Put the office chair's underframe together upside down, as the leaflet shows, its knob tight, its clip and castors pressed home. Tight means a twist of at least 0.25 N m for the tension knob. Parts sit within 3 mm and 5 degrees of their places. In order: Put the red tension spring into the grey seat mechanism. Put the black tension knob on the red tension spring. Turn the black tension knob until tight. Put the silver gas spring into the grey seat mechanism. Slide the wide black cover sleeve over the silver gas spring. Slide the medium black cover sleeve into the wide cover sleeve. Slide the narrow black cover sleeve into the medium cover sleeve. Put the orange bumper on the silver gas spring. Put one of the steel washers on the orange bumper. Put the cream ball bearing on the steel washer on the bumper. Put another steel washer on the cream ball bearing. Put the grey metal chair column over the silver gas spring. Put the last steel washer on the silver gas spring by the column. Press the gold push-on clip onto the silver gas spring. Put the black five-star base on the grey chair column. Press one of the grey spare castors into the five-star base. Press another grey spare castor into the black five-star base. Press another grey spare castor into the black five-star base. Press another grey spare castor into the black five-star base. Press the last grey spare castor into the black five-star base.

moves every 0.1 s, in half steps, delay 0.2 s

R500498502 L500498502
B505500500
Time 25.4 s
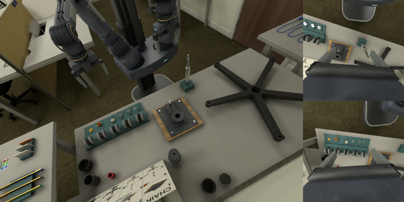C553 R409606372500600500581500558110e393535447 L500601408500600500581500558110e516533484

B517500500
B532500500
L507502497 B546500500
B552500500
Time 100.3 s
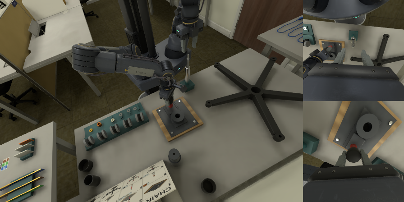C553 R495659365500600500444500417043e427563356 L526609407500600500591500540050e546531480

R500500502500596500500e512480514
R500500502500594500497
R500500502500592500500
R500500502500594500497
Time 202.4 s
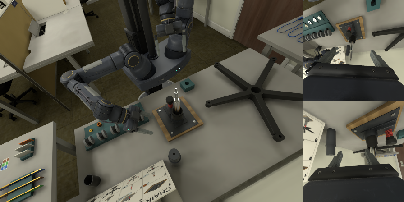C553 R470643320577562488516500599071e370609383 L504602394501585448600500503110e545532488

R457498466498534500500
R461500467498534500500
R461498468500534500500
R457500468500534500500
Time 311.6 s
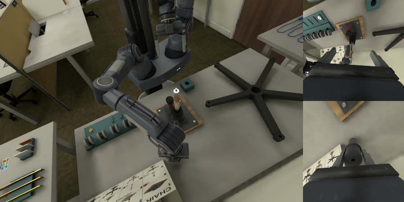C553 R494658289500600500599500489051e435592340 L504602394501585448600500503110e544531488

R500498502500500500494
R502498502500500500494
hold
R502498502500500500494
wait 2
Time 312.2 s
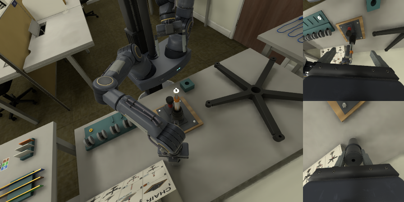C553 R494658289500600500599500489045e435592340 L504602394501585448600500503110e544531488

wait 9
R502478502
R502456500
R502430500
R500414502e508470510
R501406504
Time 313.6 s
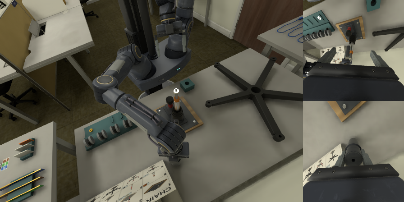C553 R494652289500600501599500489045e436588341 L504602393501585448600500503110e545531488

R503406507
R504410513
R503414519e510468514
R503414527
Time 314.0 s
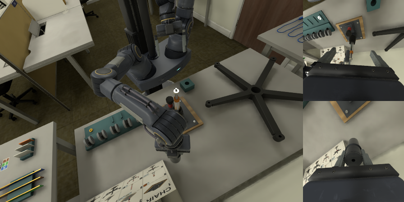C553 R495633290500600500599500489045e438580344 L504602394501585448600500503110e545531488

R502416533
R503418539
R504422543
R504424545
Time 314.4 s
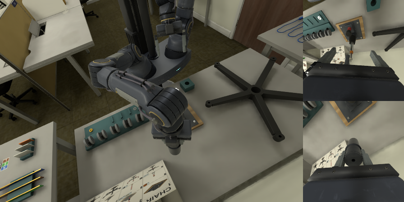C553 R495616295500600500599500489045e439572348 L504602394501585448600500503110e545531488

R506422544e509458528
R507422542e514452533
R505424542
R506424548e512456535
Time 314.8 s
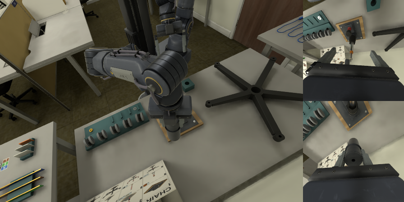C553 R496599304500600500599500489045e440562354 L504602394501585448600500503110e545531488

R509426552
R510436559e507458542
R509452563
R509464565
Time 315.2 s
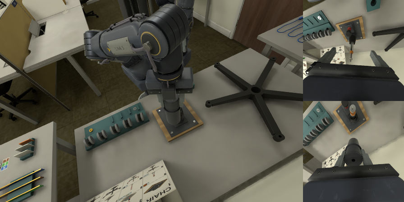C553 R498584315500600500599500489045e442553362 L504602394501585448600500503110e545531488

R509476565
R510486569
R509492571
R509496571
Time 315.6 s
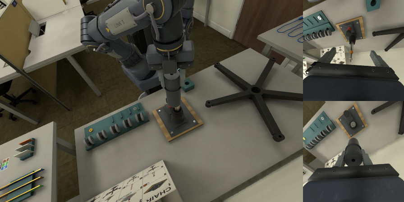C553 R500578328500600500599500489045e439547369 L504602394501585448600500503110e545531488

R511498565
R509508548
R506516532
R501518516
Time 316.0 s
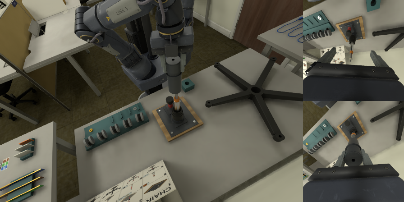C553 R503578342500600500599500489045e435544374 L504602394501585448600500503110e545531488

R501512508
R500506502
hold
hold
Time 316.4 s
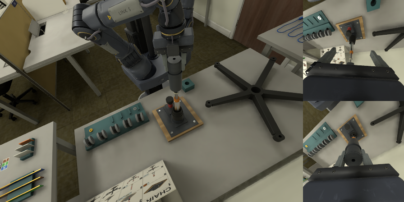C553 R503582345500600500599500489045e434543375 L504602394501585448600500503110e545531488

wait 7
R500502502
R502508502
R501514504
R499518504
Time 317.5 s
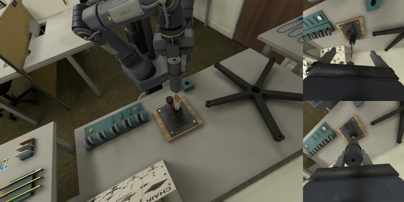C553 R503584345500600500599500489045e434543375 L504602394501585448600500503110e545531488

R500520502
R500522502
R500522502
R500520502
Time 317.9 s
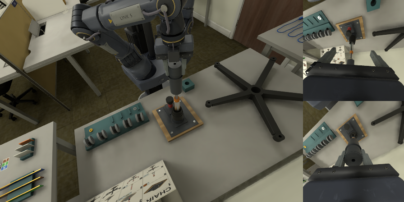C553 R504588345500600500599500489045e433544375 L504602394501585448600500503110e545531488

R502520502
R502522502
R499522504
R499518504
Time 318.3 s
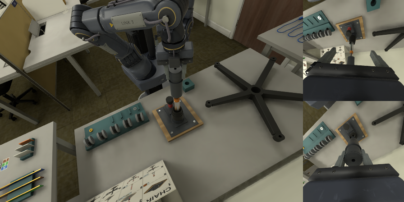C553 R504594345500600500599500489045e432544375 L504602394501585448600500503110e545531488

R499514504
R500508502
R500502502
hold
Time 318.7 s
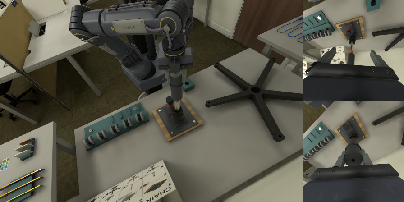C553 R504599345500600500599500489045e432544375 L504602394501585448600500503110e545531488

hold
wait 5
R497500504
R495502503
R495502503e495504495
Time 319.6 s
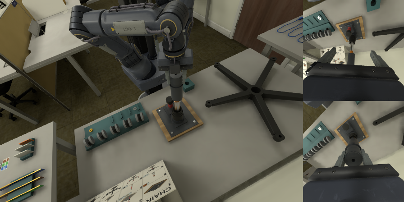C553 R504599345500600500599500489045e432544375 L504602394501585448600500503110e545531488

R498504502
R500508502
R500510502
R500512502
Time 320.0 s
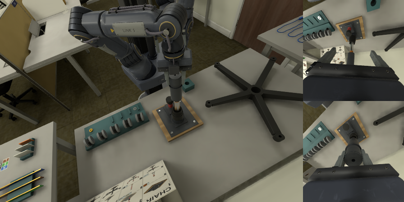C553 R503601345500600500599500489045e431545374 L504602394501585448600500503110e545531488

R500510502
R500508502
R500506502
hold
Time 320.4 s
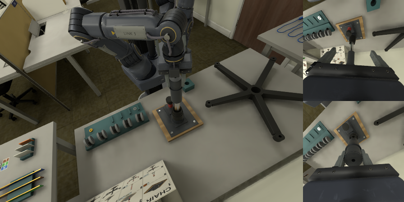C553 R503604345500600500599500489045e431545374 L504602394501585448600500503110e545531488

hold
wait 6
R500498502
R500500502
R500502502
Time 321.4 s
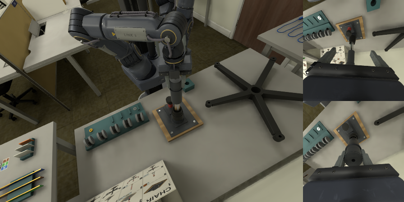C553 R503605345500600500599500489045e431545374 L504602394501585448600500503110e545531488

R500500502
R500502502
R502502502
R499504504
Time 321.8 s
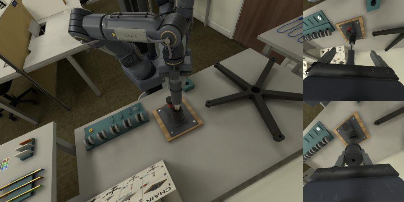C553 R503606345500600500599500489045e431545374 L504602394501585448600500503110e545531488

R499504504
R499504504
R500500502
R500498502
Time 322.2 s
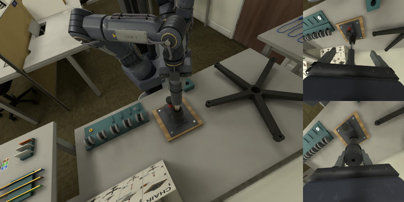C553 R503608345500600500599500489045e431545373 L504602394501585448600500503110e545531488

hold
hold
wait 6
R500500502
R500506502
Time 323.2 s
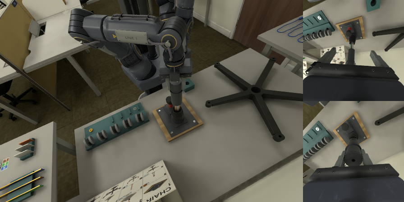C553 R503608345500600500599500489045e431545373 L504602394501585448600500503110e545531488

R500510502
R500512502
R500514502
R500514502
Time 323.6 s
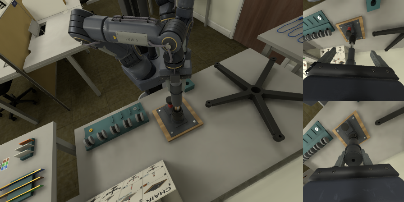C553 R503611345500600500599500489045e431546373 L504602394501585448600500503110e545531488

R498514502
R498514502
R500514502
R500514502
